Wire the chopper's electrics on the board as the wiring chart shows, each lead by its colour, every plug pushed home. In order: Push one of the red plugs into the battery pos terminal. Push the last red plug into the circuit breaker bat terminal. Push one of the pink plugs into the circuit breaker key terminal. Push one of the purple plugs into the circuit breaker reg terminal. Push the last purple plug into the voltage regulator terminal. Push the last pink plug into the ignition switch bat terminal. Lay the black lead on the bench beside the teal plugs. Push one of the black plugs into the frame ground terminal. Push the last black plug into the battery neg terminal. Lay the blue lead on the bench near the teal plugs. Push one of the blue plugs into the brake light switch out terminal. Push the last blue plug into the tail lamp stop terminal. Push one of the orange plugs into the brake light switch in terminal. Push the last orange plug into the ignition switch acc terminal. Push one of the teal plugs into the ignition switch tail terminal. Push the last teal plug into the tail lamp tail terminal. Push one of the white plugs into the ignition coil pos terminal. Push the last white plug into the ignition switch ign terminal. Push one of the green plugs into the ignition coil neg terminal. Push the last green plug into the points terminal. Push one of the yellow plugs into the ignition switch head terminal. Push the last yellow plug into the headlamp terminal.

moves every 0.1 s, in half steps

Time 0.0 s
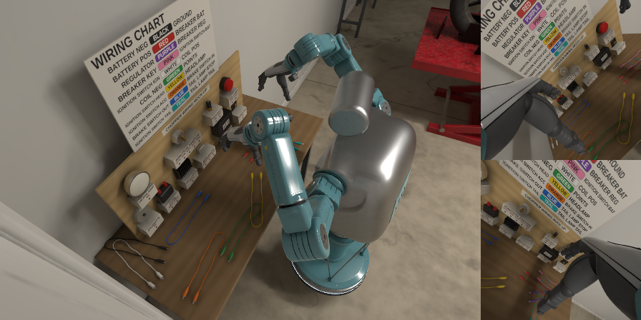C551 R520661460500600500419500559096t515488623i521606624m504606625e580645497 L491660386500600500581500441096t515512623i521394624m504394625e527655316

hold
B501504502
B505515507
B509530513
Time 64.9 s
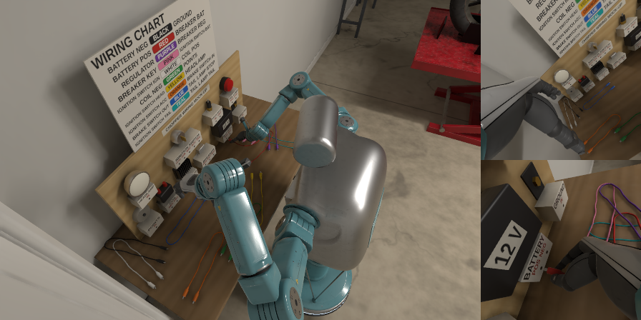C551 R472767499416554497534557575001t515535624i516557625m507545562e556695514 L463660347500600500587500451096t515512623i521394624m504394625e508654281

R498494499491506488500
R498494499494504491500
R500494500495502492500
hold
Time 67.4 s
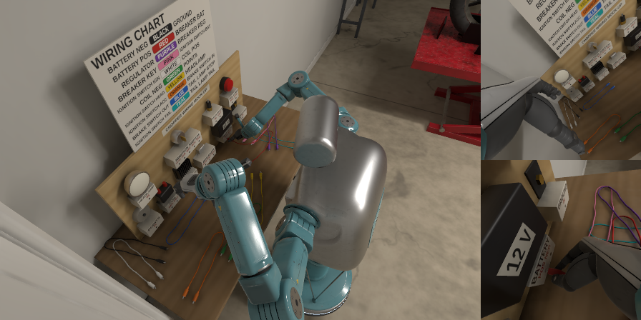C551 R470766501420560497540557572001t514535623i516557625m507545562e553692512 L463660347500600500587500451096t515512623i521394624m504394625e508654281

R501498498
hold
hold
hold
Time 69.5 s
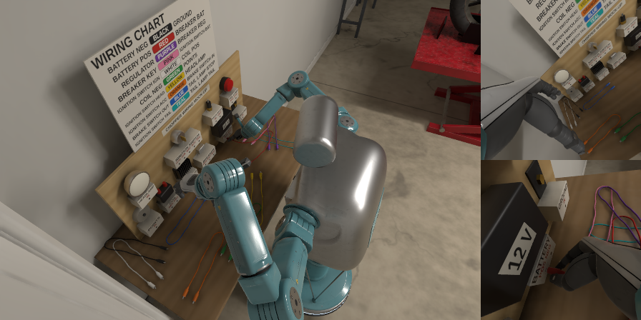C551 R470766500420560497540557572002t517533624i516557625m507545562e553693512 L463660347500600500587500451096t515512623i521394624m504394625e508654281

R509498496t499498500i499501500
Rt500498500i500502500
R503500499t500496500i500505499m500500501
Rt499496500i499507500m500500502
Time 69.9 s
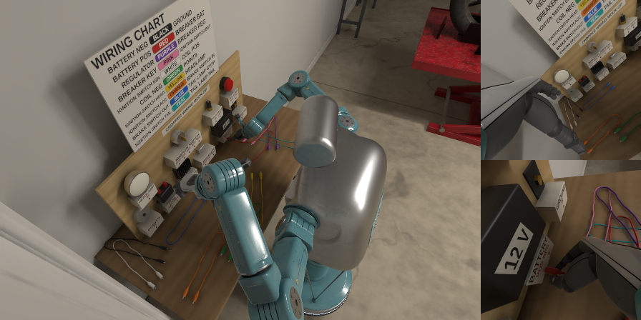C551 R471766500420560497540557572007t516530624i516560625m507545563e554692513 L463660347500600500587500451096t515512623i521394624m504394625e508654281

Rm500499507
Ri499504500m500499504
Rm500499507
Rm500501504
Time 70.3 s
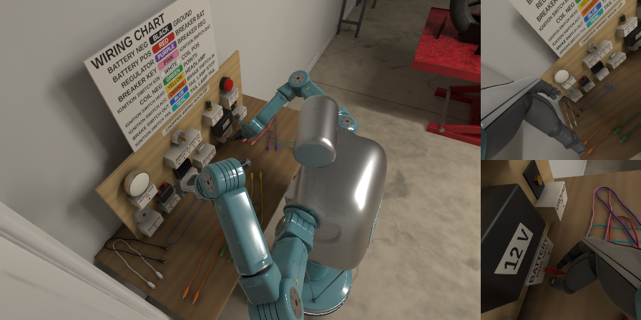C551 R471766500420560497540557572011t515528624i515566625m507544570e554692513 L463660347500600500587500451096t515512623i521394624m504394625e508654281

R501498498m499501504
R505498496m499500502
R508496495m500500502
R509496496
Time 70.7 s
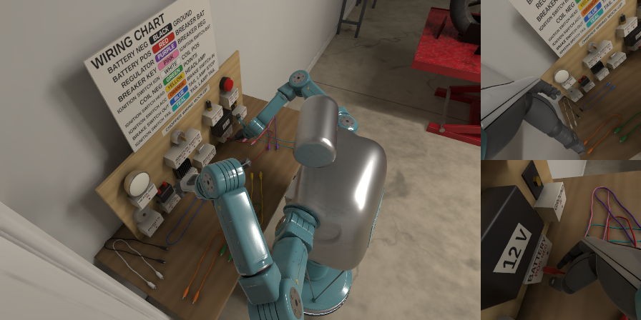C551 R472765499420560497540557572012t515528624i515566625m506544573e555692513 L463660347500600500587500451096t515512623i521394624m504394625e508654281

Rm500500502
R503498499
hold
hold
R499500502t500501500
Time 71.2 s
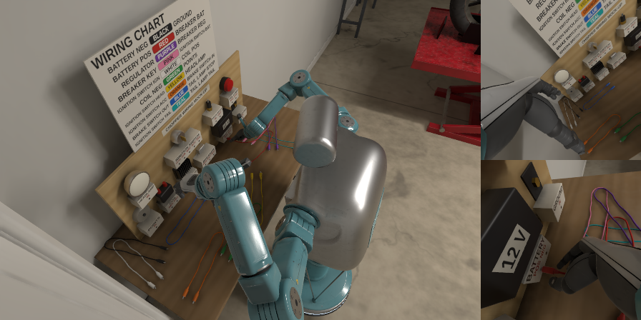C551 R472765499420560497540557572012t515528624i515566625m506544574e555692513 L463660347500600500587500451096t515512623i521394624m504394625e508654281

R498500503t500504500i501496500
R498502503
R498502503t500504500i500496500
R496500502t500504500i500497500
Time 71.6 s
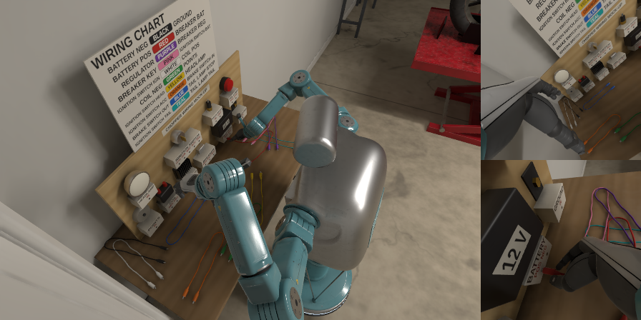C551 R472765500420560497540557572006t515532624i516562625m506544574e555692513 L463660347500600500587500451096t515512623i521394624m504394625e508654281

Ri500496500
R500500500t500504500i500496500
Rt500499500i500496500
Rt500502499i500499499
Rt501506498i501495498m500500498
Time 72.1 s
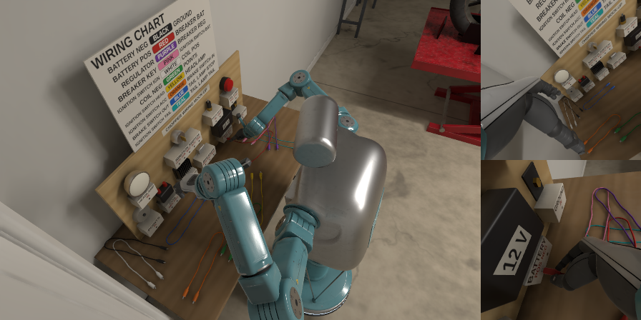C551 R472765500420560497540557572003t515533624i516559625m506544575e555692513 L463660347500600500587500451096t515512623i521394624m504394625e508654281

Rt501510497i501493497m500500497
Rm500500497
Ri501493498m500500497
Rm500500497
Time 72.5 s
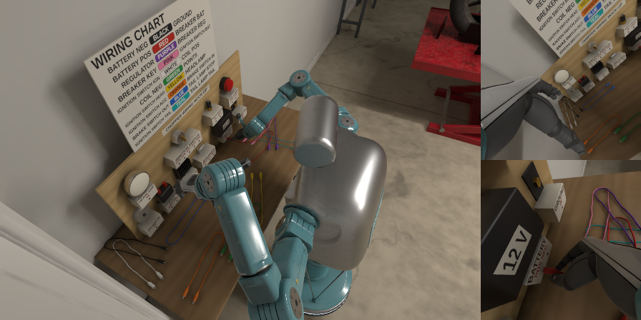C551 R472765500420560497540557572001t515535624i516558625m506544571e555692513 L463660347500600500587500451096t515512623i521394624m504394625e508654281

Rm500500497
R497498501i501493498m500500497
R496498502
R493498503t501509498m500500497
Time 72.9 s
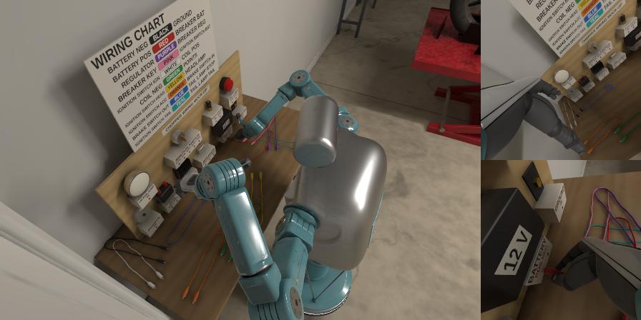C551 R472765500420560497540557572001t515535624i516558625m506545567e555692513 L463660347500600500587500451096t515512623i521394624m504394625e508654281

R493500503i501491497m500500497
Rt502510497i502490497m500500497
Rt503511496i502489496m500500497
hold
hold
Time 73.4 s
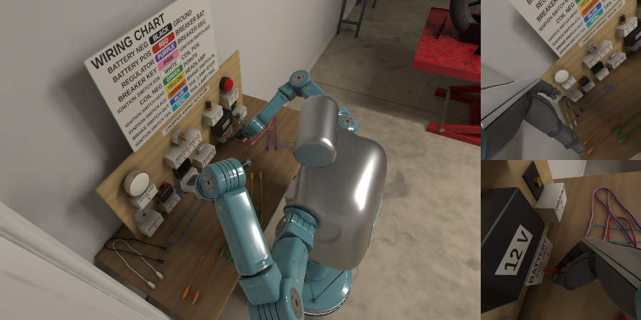C551 R471765500420560497540557572000t514536623i516558625m506545563e555692513 L463660347500600500587500451096t515512623i521394624m504394625e508654281

hold
R493498503
R492498505
R491498506
R489498507
R490498505501502503500
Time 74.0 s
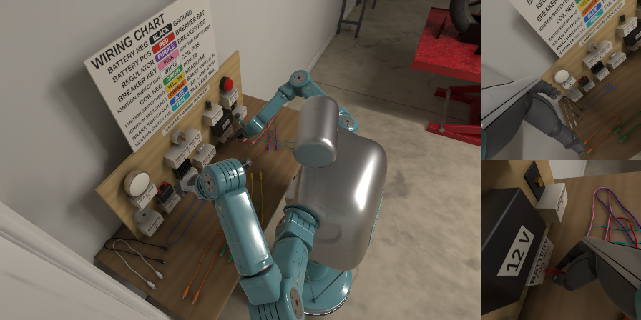C551 R471765500420560496540557572000t513537623i516558625m506545563e555692513 L463660347500600500587500451096t515512623i521394624m504394625e508654281

hold
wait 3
R491500506
R489500507t505510497
R488498509
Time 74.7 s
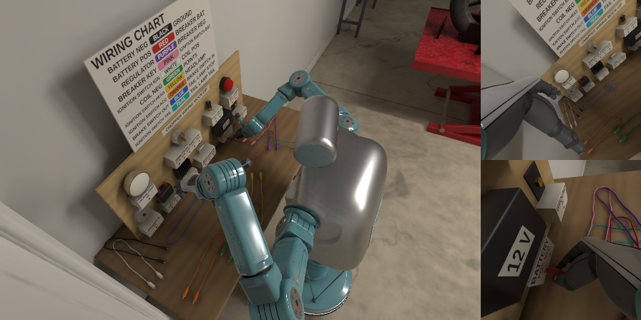C551 R470765500420559497540558571000t513537623i516558625m506545563e554692513 L463660347500600500587500451096t515512623i521394624m504394625e508654281

R488498509
hold
hold
R494498506
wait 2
R493498503t507520493i504481492m500500501
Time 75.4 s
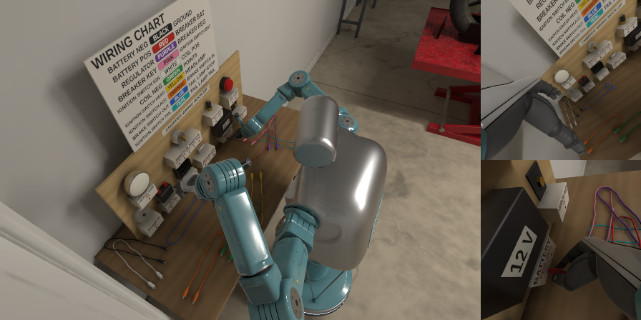C551 R469765501420559497540558571000t514537623i516558625m506545563e554693513 L463660347500600500587500451096t515512623i521394624m504394625e508654281

Rt508531485i506470484
R493498500t509534482i506466480
R493498500i504465479m500500499
R494500501
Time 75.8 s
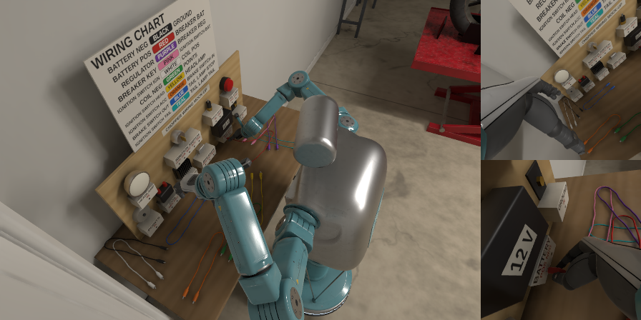C551 R469765500420559497540558571000t514539623i516558625m506545564e553693513 L463660347500600500587500451096t515512623i521394624m504394625e508654281

Ri508466480
Rt506532483i507467481
Rt505527485i506472483
hold
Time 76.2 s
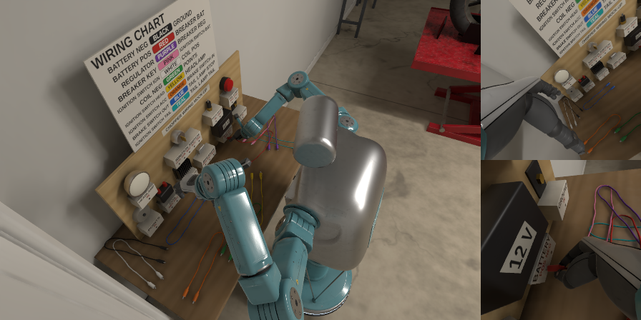C551 R469766500420560497540558571000t514545621i517551623m507545562e553693512 L463660347500600500587500451096t515512623i521394624m504394625e508654281

Rt503503500i501496499m500499511
Rt505517493i503483492m500499508
Rt503504499i501495498m500500508
Rt504518492i503481490m500501501
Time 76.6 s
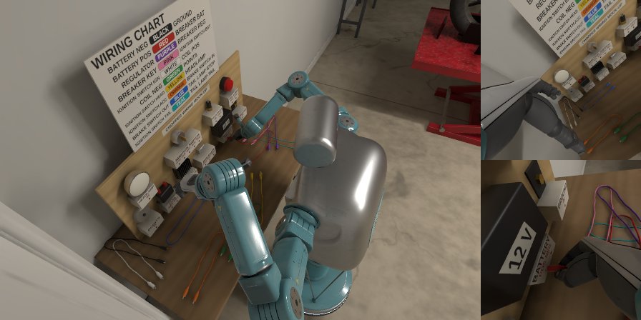C551 R469766500420560497540558571000t513545621i517553624m507543570e553693512 L463660347500600500587500451096t515512623i521394624m504394625e508654281

Rt507530483i506469481m500501498
Rt507529483m500500497
Rm500500497
Rt509526485m500500497
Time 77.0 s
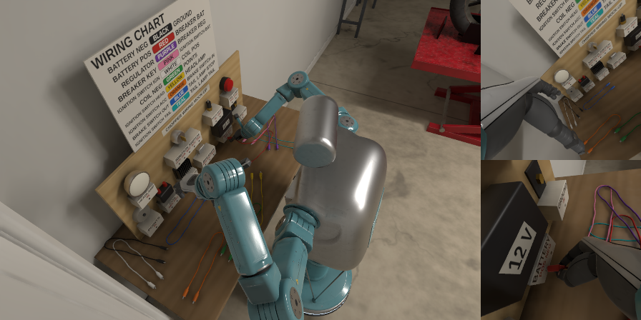C551 R469766500420560497540558571000t510549620i517552623m507544567e553693512 L463660347500600500587500451096t515512623i521394624m504394625e508654281

Rm500500497
Rt505499501i500498499m499499508
Rt507512495i503485493m500499506
Rt509526486i506472483m500500502
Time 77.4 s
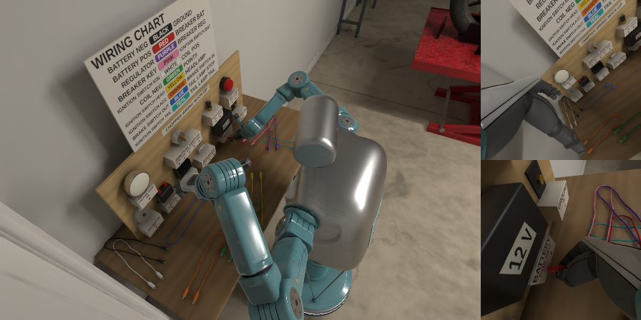C551 R469766500420560497540558571000t510547621i517553624m506543569e553693512 L463660347500600500587500451096t515512623i521394624m504394625e508654281

Rt509529483i507469481m500500497
Rm500500497
Rt510526485m500500497
Rm500500497
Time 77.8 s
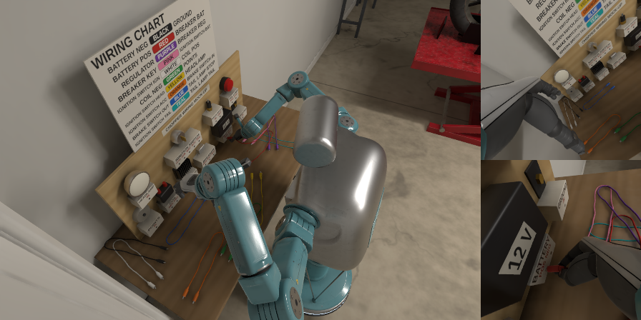C551 R469766500420560497540558571000t508552619i517549622m506544566e553693512 L463660347500600500587500451096t515512623i521394624m504394625e508654281

Rt511523486m500500497
Rm500500497
R493492503i506474483m500501498
R491492506m500501499
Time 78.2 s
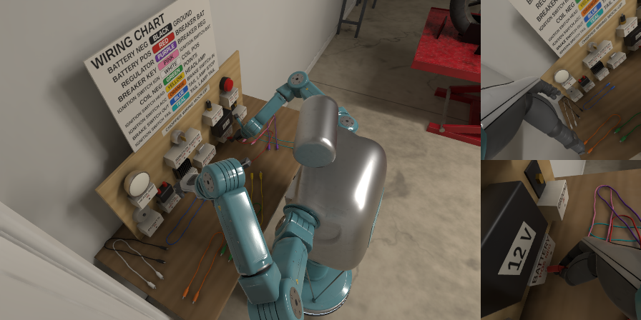C551 R469766500420560497540557571000t508554618i517548622m506544563e553693512 L463660347500600500587500451096t515512623i521394624m504394625e508654281

R490490508t511521487
R489490507
R489490507
Rt511520488
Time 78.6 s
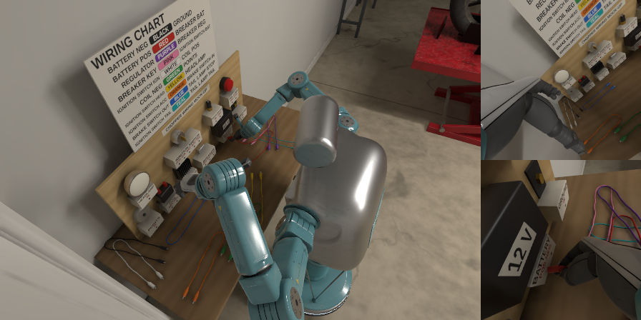C551 R469767501420560497541557571000t508555617i518548622m507545563e553693512 L463660347500600500587500451096t515512623i521394624m504394625e508654281

hold
hold
hold
R486490508
R483492508
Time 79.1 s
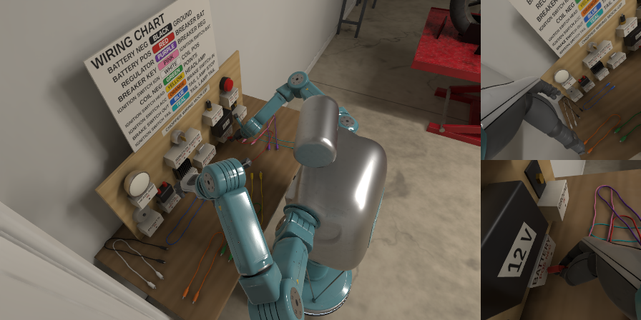C551 R469767501420560497541557571000t508555617i518548622m506545563e553693512 L463660347500600500587500451096t515512623i521394624m504394625e508654281

R483492508
R480490509
Ri505476485
Ri505479486
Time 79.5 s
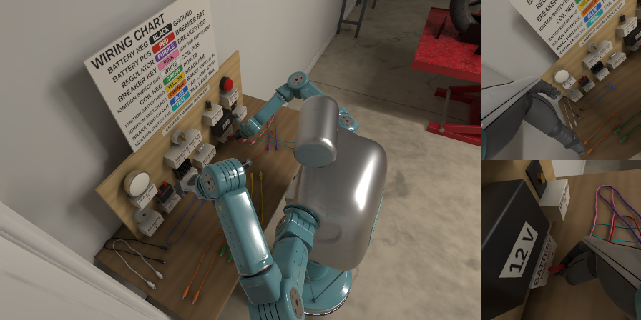C551 R468767501420560497541557571000t508557616i518545620m507545562e553694512 L463660347500600500587500451096t515512623i521394624m504394625e508654281

hold
hold
hold
R483490508
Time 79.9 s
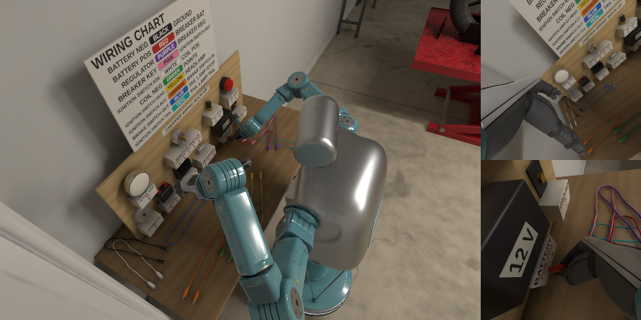C551 R468767501420560497541557571000t508557616i518545620m507545562e553694512 L463660347500600500587500451096t515512623i521394624m504394625e508654281

R480490509
R479490508
R478490510
hold
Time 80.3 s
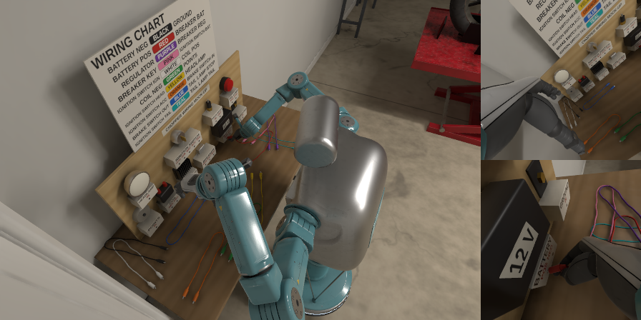C551 R468767501420560497541557571000t508557616i518545620m507545562e552694512 L463660347500600500587500451096t515512623i521394624m504394625e508654281

hold
Rt511517490
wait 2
R485488505t510513492i504483489m500499501
R493490503t508496501i500498498m500500502
R500490500t504476507i498517504m500497507
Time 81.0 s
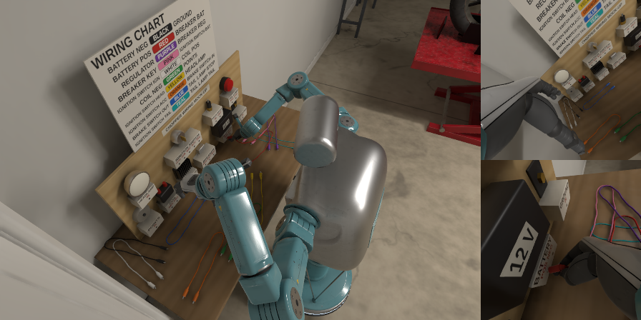C551 R468767501420560497540557571000t508555617i518545620m507545562e553694512 L463660347500600500587500451096t515512623i521394624m504394625e508654281

R507490497t503470507i497523505m500499511e504490500
R510492495t504471507i497521505m499500511
R513498494t506484503m499501508
R508502495t504495501m500501505
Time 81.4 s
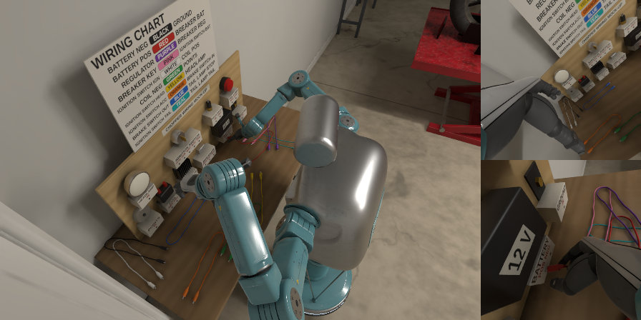C551 R470765500419559497540558572013t512527624i515567625m506544574e554692513 L463660347500600500587500451096t515512623i521394624m504394625e508654281

Rm500500503
Rm500500499
hold
hold
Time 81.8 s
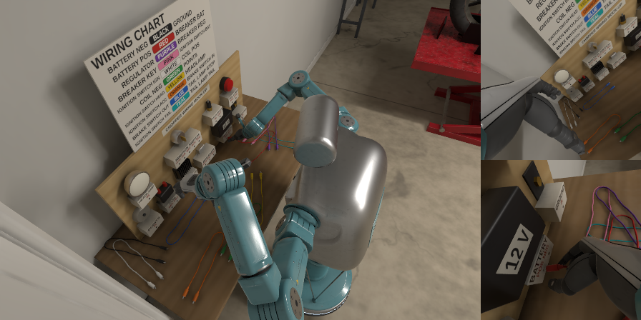C551 R471765500419559497540557572017t515525624i515568626m506544576e554692513 L463660347500600500587500451096t515512623i521394624m504394625e508654281

Rm500500499
hold
hold
hold
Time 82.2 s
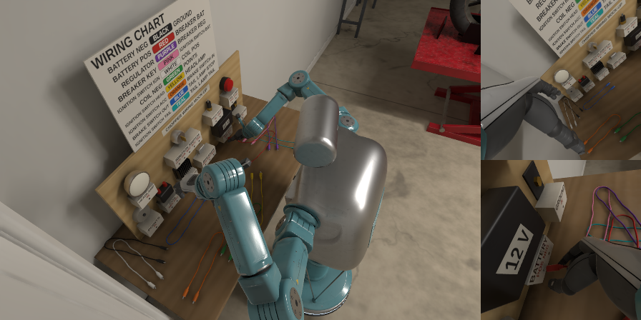C551 R471765500419559497540557572017t515525624i515568626m506544575e554692513 L463660347500600500587500451096t515512623i521394624m504394625e508654281

hold
hold
R501500503499496497500i500498500
R500498504499492497500t501505499i501494499m500499499
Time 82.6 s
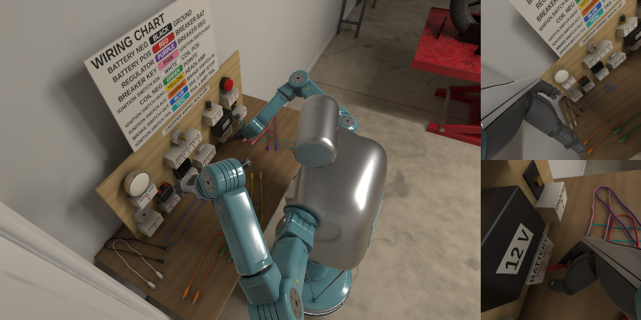C551 R471765500420560496539557572016t515525624i515568626m506544575e554692513 L463660347500600500587500451096t515512623i521394624m504394625e508654281

R499498506498488496500t500502500i500499500
R497498508496484495500
R496496510497482493500
R496496510497480493500
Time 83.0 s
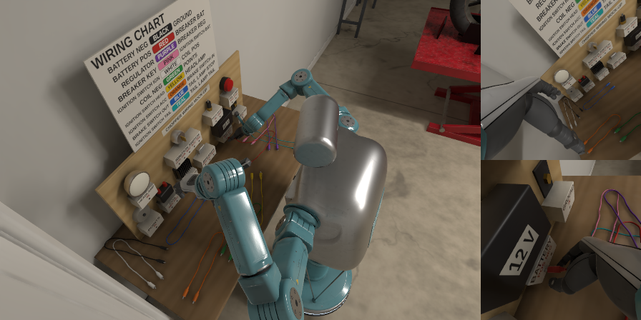C551 R470765501423562487534557575013t515527624i515566626m506543574e557691514 L463660347500600500587500451096t515512623i521394624m504394625e508654281

R496496510497478493500
R496496510497478493500
R499496509497480493500
R499498509496482495500
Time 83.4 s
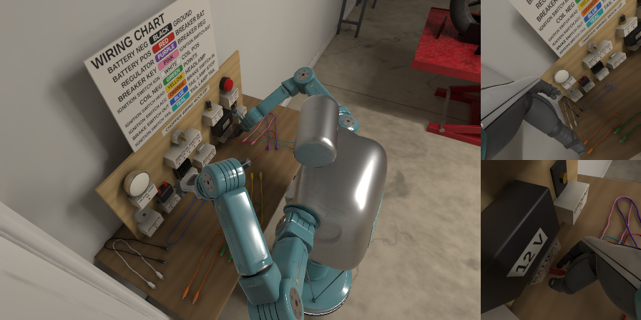C551 R470764502429566474525558578013t515527624i515566626m506543574e560690515 L463660347500600500587500451096t515512623i521394624m504394625e508654281

R500498507496486495500
R500498504498490496500
hold
hold
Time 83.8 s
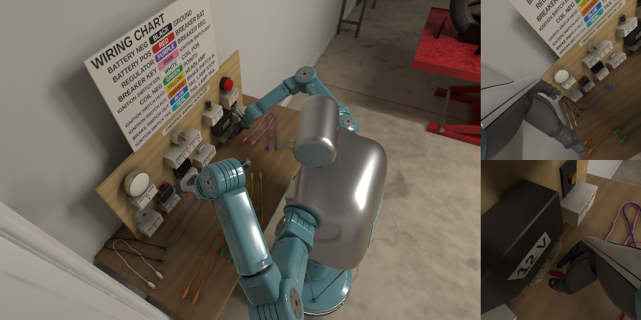C551 R470764503433567467520559579013t515527624i515566626m506543574e561689515 L463660347500600500587500451096t515512623i521394624m504394625e508654281

hold
R499502502t500505500i500494500
R497504501
Rt500505500i500493500
Rt500504500i501493500
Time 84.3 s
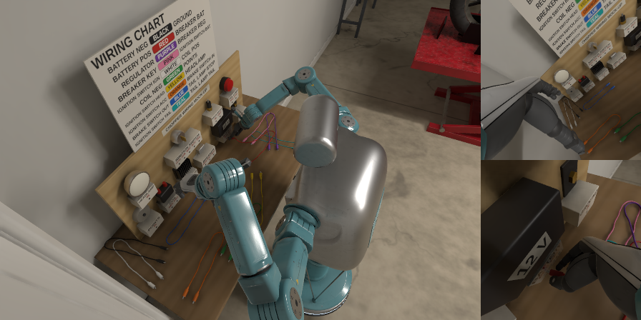C551 R470765503433567467520559579006t515531624i515561626m506543574e561689515 L463660347500600500587500451096t515512623i521394624m504394625e508654281

Rt500504500i501494500
Rt500504500i501493500
Rt500504499i501494498
Rt501509497i502490496m500500497
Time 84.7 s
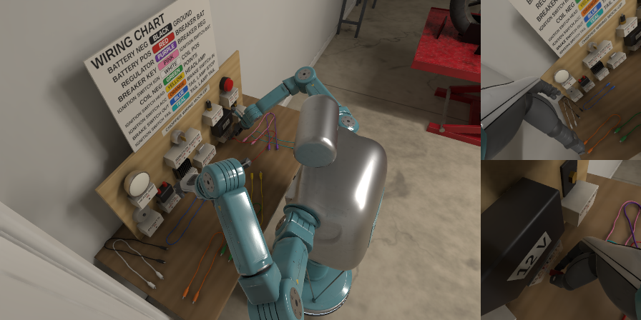C551 R470765503433567467520559579002t515533625i516556627m506543574e561689515 L463660347500600500587500451096t515512623i521394624m504394625e508654281

Rt501514495i502487494
Rm500500497
Rt501514496i502486495m500500497
Rm500500497
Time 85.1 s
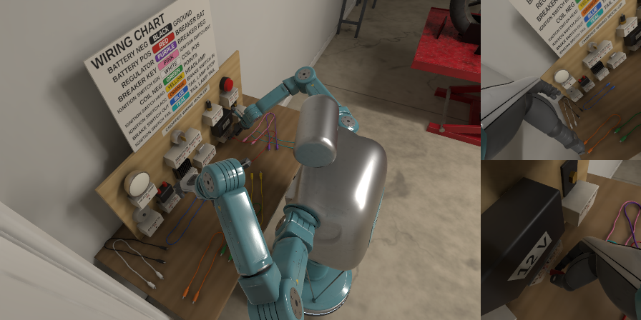C551 R470765503433567467520559579001t515534624i516556625m506543571e560689515 L463660347500600500587500451096t515512623i521394624m504394625e508654281

Rm500500497
R500500500500504500500
R501500498502506501500m500500497
R500500496501510503500
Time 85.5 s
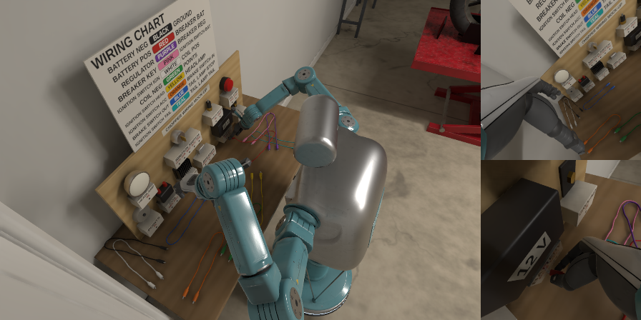C551 R470765503432567469521558578001t515534624i516556626m506543567e560690515 L463660347500600500587500451096t515512623i521394624m504394625e508654281

R500500496502514504500t502514495m500500497e490494496
R499500494502518504500
R499500494502518504500
R499500494502518504500m500501498
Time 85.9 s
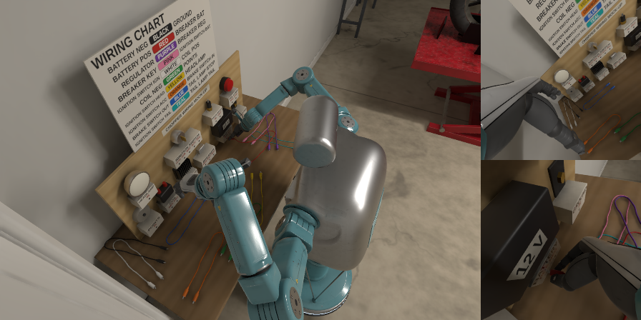C551 R469765503428565477528558576001t515534624i516556626m506544564e558689514 L463660347500600500587500451096t515512623i521394624m504394625e508654281

R499500494504518505500
R499502494504520505500
R499502494502520504500
R499502494502518504500
